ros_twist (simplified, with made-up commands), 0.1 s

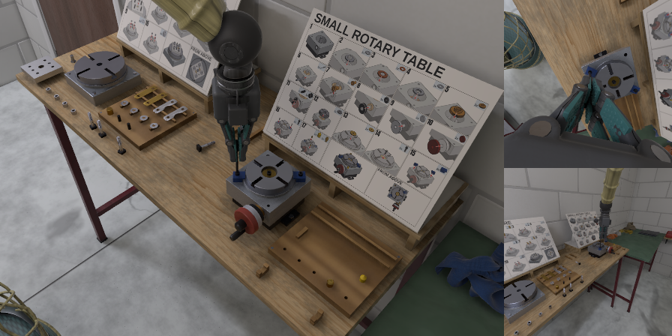R 658 -501 1044, -1 0 -100, 72 -69 -1, 4. Base. Camera 181 -946 1650, 53 45 -71, 65 -76 0

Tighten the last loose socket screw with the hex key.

twist: {linear: {x: 0.011, y: -0.016, z: 0.003}, angular: {x: 0.01, y: 0.01, z: 1.07}}
gripper: {position: 0.000}
cmd_vel: {linear: {x: 0.000, y: 0.000}, angular: {z: 0.00}}
